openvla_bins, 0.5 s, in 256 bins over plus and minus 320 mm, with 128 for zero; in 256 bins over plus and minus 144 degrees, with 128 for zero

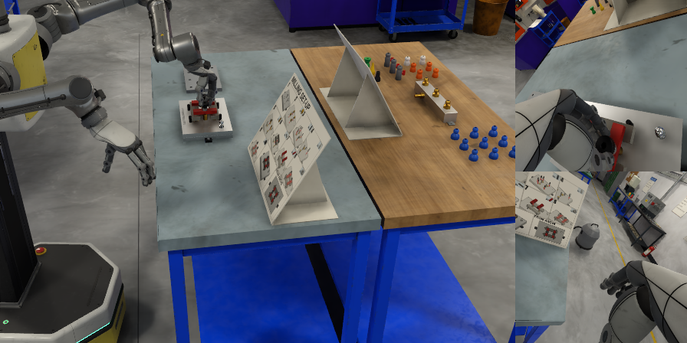R -321 0 1517, 0 84 55, 93 20 -30, 104, tips 9 -10 133, 25 112 135, 6 113 135, -11 113 131. L -183 -242 2109, -12 91 39, -52 28 -81, 20, tips 15 -32 134, 26 -68 135, 7 -68 135, -11 -44 65. Base. Camera 1035, 0 -84 -54

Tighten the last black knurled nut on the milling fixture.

128 128 128 128 128 128 255 128 128 128 128 128 128 128 128 128 128 128 128 129 129 127 127 172 156 12 128 130 129 128 127 128 128 127 128 128 128 127 128 128 128
